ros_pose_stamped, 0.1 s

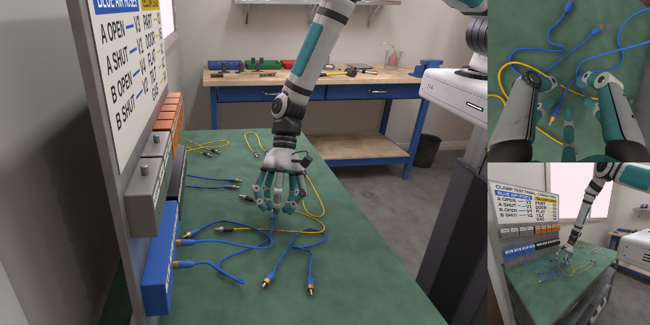R 578 135 66, 11 48 -87, 89 -44 -13, 50, tips 0 -33 147, 31 -10 147, 19 27 146, -20 27 146, -32 -10 147. Base. Camera 662 797 520, 0 -90 -45, -100 -1 1
pose: {position: {x: 0.5782, y: 0.1353, z: 0.0662}, orientation: {x: -0.832, y: -0.495, z: -0.173, w: 0.184}}
gripper: {position: 0.0504}
thumb: {thumb_x: 0.0000, thumb_y: -0.0332, thumb_z: 0.1466}
index: {index_x: 0.0312, index_y: -0.0104, index_z: 0.1465}
middle: {middle_x: 0.0194, middle_y: 0.0268, middle_z: 0.1465}
ring: {ring_x: -0.0196, ring_y: 0.0270, ring_z: 0.1464}
little: {little_x: -0.0318, little_y: -0.0101, little_z: 0.1467}
base: {forward: 0.0000, left: 0.0000, turn_left: 0.000}

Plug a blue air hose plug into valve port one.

pose: {position: {x: 0.5758, y: 0.1735, z: 0.0716}, orientation: {x: -0.854, y: -0.431, z: -0.215, w: 0.196}}
gripper: {position: 0.0506}
thumb: {thumb_x: 0.0000, thumb_y: -0.0333, thumb_z: 0.1466}
index: {index_x: 0.0319, index_y: -0.0106, index_z: 0.1459}
middle: {middle_x: 0.0198, middle_y: 0.0262, middle_z: 0.1464}
ring: {ring_x: -0.0198, ring_y: 0.0273, ring_z: 0.1462}
little: {little_x: -0.0313, little_y: -0.0101, little_z: 0.1466}
base: {forward: 0.0001, left: 0.0001, turn_left: 0.000}
